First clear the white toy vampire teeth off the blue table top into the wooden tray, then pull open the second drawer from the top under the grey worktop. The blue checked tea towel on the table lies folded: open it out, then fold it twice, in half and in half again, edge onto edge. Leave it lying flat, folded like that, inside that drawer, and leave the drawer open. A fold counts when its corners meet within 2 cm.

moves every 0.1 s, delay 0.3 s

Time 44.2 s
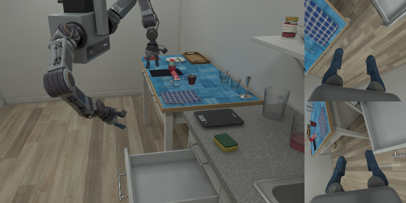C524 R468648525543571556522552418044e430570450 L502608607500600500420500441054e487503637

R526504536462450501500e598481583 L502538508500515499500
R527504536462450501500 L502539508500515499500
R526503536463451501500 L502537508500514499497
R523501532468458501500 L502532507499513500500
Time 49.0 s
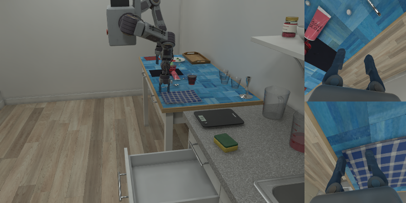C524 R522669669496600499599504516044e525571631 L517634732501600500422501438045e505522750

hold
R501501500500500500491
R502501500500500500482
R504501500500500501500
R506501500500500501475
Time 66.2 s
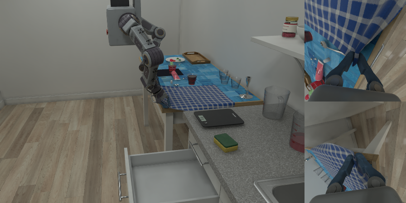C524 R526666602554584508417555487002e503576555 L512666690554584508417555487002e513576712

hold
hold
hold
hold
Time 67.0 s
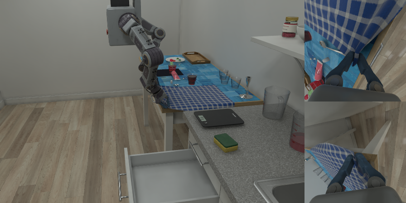C524 R525666602554584509417555487002e503576555 L511666690554584508417555487002e513576712

R501507501497500523500 L501501500500500501500
R500506499496500528500 L501501500
R499505497495500526500 L500501500500500501500
R499503496495501523512 L500501500500500501513
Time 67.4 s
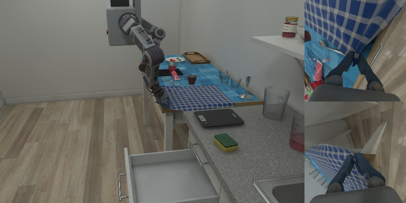C524 R525668603543590508411544486002e505574554 L511666690553584508417554487002e513576712

R498502497496501519500 L499500500
R497502500497501518524 L499499500500500501526
R496502502497500517500 L498499500
R496502504497500515500 L498498500500500500524
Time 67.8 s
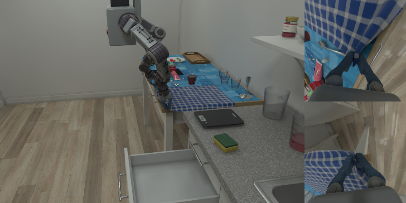C524 R525669603519598504403519485005e511572558 L511667690553585508416553487003e513576712

R490502508498500511500 L497496500500500501500
R484501512e503508508 L495493499499500503510
R476501511 L493491499499500504500
R470501507 L491489499499500505500
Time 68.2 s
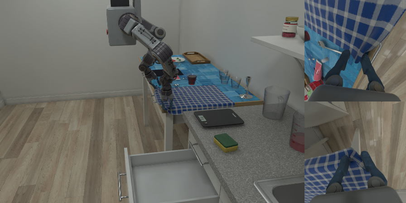C524 R523670604502600501401503484026e515573562 L511666690552585508416553487032e513576712

R466501502 L491488498499500505500
R466500498500500500503 L492486498499500506500e502494509
R472493497 L495484499500500507500e505490511
R481482498500500500505 L499481500499500508500
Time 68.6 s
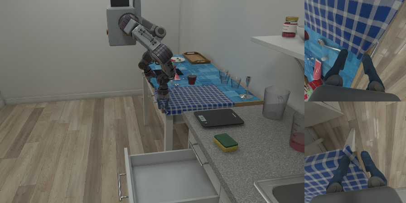C524 R515670606500600500401500484026e514575562 L508662690548588507413548486034e514574714

R495468499 L505477501499500510500
R508457502 L510472501499500511500
R521451505 L514466502499500511500
R529448507e515477502 L516461501498500510500
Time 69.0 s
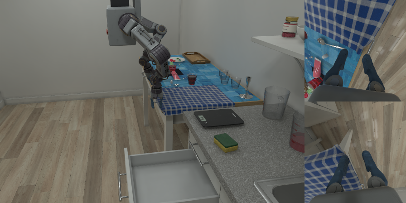C524 R507665606500600500401500484032e512573559 L507656690540592506409540486034e516569718

R534448509e519475506 L517458502498500509500
R537447509e523467509 L517457502499500508500
R538447509e526458513 L518457502499500508500
R539448510e525453514 L519458503499500508500
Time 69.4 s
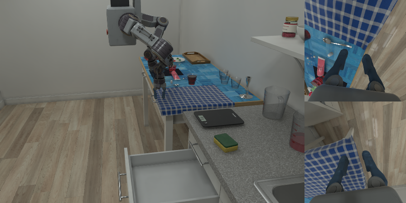C524 R515649608501600501401501484032e516565558 L512644691529596504405529485034e519555725

R541453511e523451517 L524461504499500508500
R544459513 L530465506499500507500
R551468515e520460526 L541471509499500507500e490477522
R556477518e519472529 L550477512499500507500e491484519
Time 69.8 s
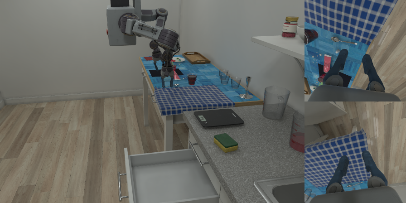C524 R527632611501600501401501484032e523551562 L518631692520598503403520485034e518541732

R560484519 L557482515499500507500e494490511
R562487520500501500500 L561484516499500506500
R563489521 L563485516499500506500
R563490521 L564485517499500505500
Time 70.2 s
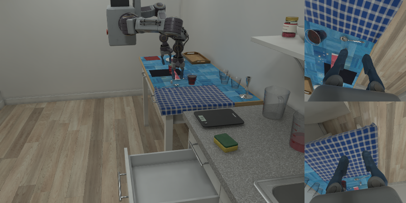C524 R544624617500600500401500484032e529541571 L533622695512599502402512485034e515535739

R563491521 L564485517499500505500
R561491521 L561486516499500505500
R553492518 L553488514499500504500
R542493515 L542490511499501503500
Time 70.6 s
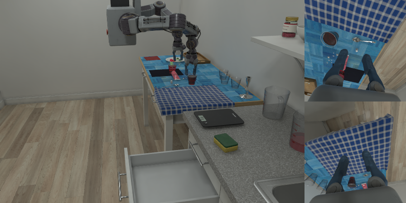C524 R565620624499600500401499485032e535539585 L554618701505600501401505485034e517533734

R526496509 L527494506
L514497503
hold
hold
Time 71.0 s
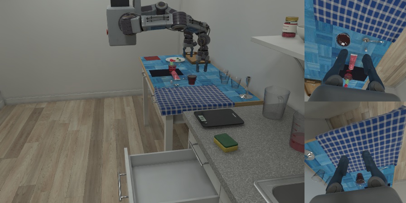C524 R580618629499600500401499485032e537539601 L569614706500600499401500486034e520534723

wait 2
R500500500
hold
B508498500
B521496500
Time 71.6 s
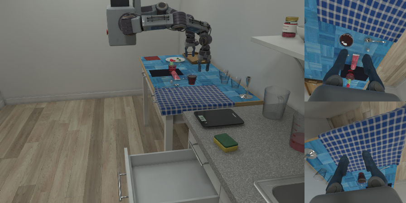C524 R581618630500600500401500485032e537540602 L570614706500600500401500486034e520534722

B535495500
B547494500
B555492501
B559491501
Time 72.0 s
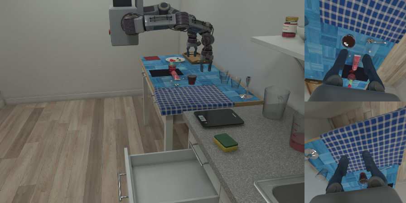C524 R589618629500600500401500485032e545540602 L578614705500600500401500486034e528534722

B558491500
B553492500
B544494501
B532496501
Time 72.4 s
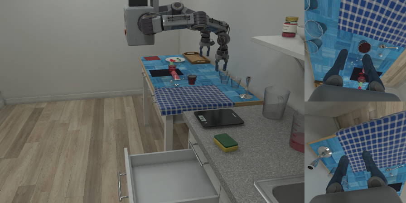C524 R614618630500600500401500485032e571540602 L603614706500600500401500486034e553534722

B517497500
hold
hold
hold
